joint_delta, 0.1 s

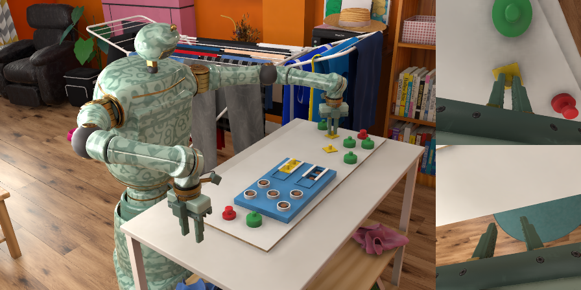R joints 119 43 -108 65 -110 104 -102, 642 -360 106, 0 0 -100, 100 -1 0, 41. L joints 97 62 -82 56 120 -105 -22, 570 567 33, 0 0 -100, 75 66 0, 13. Torso joints 185. Base. Camera 1309 -978 786, -60 67 -43, 76 65 -6

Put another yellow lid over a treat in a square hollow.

L500499500498500500499487 B500500500
